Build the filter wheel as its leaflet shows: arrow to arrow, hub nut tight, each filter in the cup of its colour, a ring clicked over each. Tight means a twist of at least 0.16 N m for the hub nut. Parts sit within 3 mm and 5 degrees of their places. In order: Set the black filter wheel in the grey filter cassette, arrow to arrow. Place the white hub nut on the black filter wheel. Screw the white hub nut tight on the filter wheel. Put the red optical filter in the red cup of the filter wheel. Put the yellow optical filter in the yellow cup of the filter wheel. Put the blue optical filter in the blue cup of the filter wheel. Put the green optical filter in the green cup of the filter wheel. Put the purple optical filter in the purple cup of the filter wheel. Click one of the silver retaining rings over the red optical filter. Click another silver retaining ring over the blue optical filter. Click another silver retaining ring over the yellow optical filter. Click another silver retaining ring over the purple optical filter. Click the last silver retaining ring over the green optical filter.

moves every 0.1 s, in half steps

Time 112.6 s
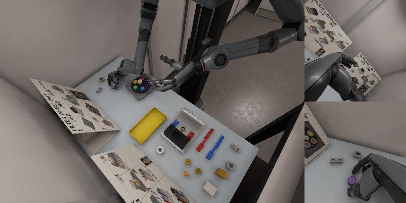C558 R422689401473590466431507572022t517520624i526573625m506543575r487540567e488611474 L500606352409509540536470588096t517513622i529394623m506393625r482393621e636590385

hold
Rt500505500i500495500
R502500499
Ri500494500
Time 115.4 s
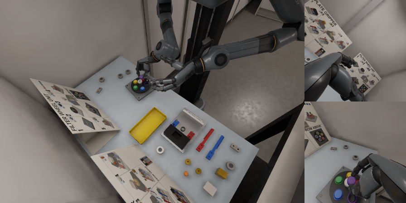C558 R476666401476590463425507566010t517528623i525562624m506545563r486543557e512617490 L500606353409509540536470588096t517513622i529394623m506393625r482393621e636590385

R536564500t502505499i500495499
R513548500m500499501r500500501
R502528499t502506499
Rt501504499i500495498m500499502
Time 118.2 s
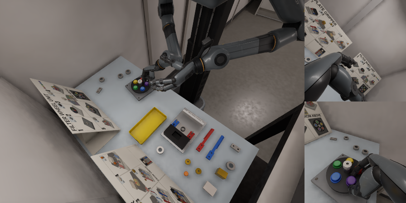C558 R481680401477590463424507565013t517525624i525565625m506544565r487542558e514617488 L500606353409509540536470588096t517513622i529394623m506393625r482393621e636590385

R498484501t500494500i501507500m500499505r500499504
R498462501t500494500m500500506r500499505
R484440503t500499500i500502500m500500506r500499505
R463428509m500500505r500499505
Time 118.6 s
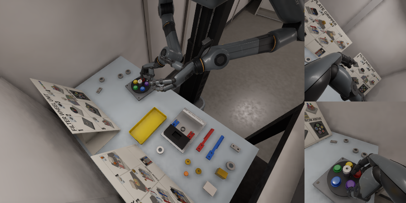C558 R479673401477590463424507565022t517520624i526572625m506544571r487541562e514617490 L500606352409509540536470588096t517513622i529394623m506393625r482393621e636590385

R436440517498498501500t500502500m500500504r500499504
R411464525497498503500t500499500i500502500e458500532
R399486527495498504500t500493500i501508500e450498533
R397500528495498504500t500492500i501508500e453494529
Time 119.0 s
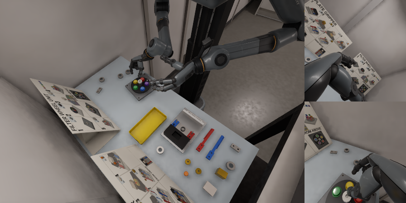C558 R462664406476589461423507563023t517519624i526573625m506544574r487540566e506617496 L500606352409509540536470588096t517513622i529394623m506393625r482393621e636590385

R397508528497496503500e457492528
R399512527497496503500e457492524
R400512529495498504500i500501500e459490521
R400514529495498504500e458490519
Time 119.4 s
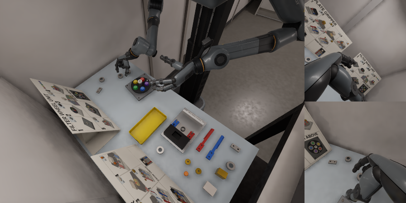C558 R440666411475587458421507561032t517513624i526579625m506544575r487540566e497615501 L500606352409509540536470588096t517513622i529394623m506393625r482393621e636590385

R400516529497498503500e459488515
R397516528497498503500e459488510
R400520529495498504500e460486508
R404526528495498504500e461486503
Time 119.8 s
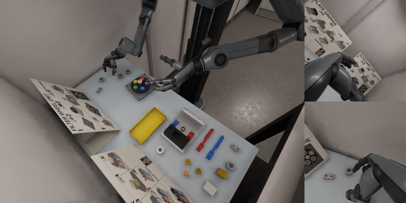C558 R418670417474585455420507560032t517513624i527579625m506544575r487540566e488613504 L500606353409509540536470588096t517513622i529394623m506393625r482393621e636590385

R414540526497498503500e464486494
R425554522496498501500
R448556516
R476548509
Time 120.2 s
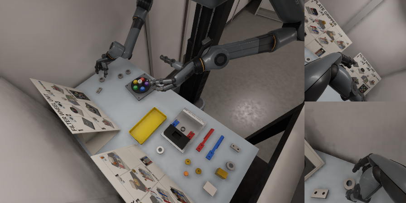C558 R401680421474584453419508558032t517513624i527579625m506544575r487540566e481610500 L500606353409509540536470588096t517513622i529394623m506393625r482393621e636590385

R494530502
R502510499
hold
hold
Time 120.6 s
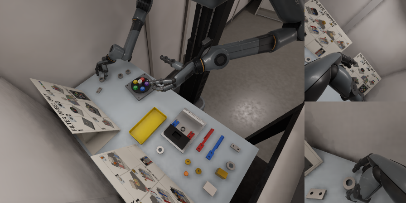C558 R401684421474584453419508558032t517513624i527579625m506544575r487540566e481611499 L500606352409509540536470588096t517513622i529394623m506393625r482393621e636590385

hold
R499504498
R498508494
R497508492
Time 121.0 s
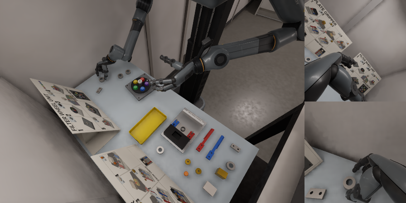C558 R401685421474584453419508558032t517513624i527579625m506544575r487540566e481611498 L500606353409509540536470588096t517513622i529394623m506393625r482393621e636590385

R497508492
R498508494
R499508496
R499510498
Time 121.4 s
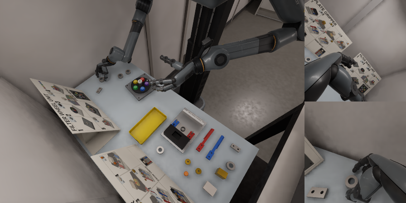C558 R400687420474584453419508558032t517513624i527579625m506544575r487540566e480611495 L500606352409509540536470588096t517513622i529394623m506393625r482393621e636590385

R499512498
R500512500
R500510500
R500510500
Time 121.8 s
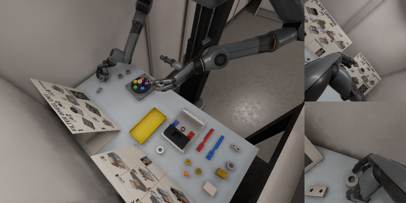C558 R400689419474584453419508558032t517513624i526579625m506544575r487540566e480611494 L500606352409509540536470588096t517513622i529394623m506393625r482393621e636590385

R500500500
hold
hold
hold
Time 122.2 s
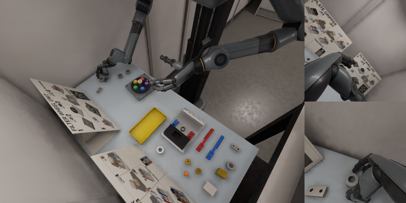C558 R400689419474584453419507558032t517513624i527579625m506544575r487540566e480611493 L500606353409509540536470588096t517513622i529394623m506393625r482393621e636590385

hold
hold
R500498500t500502500i500498500
R500496500t500505500i500495500
hold
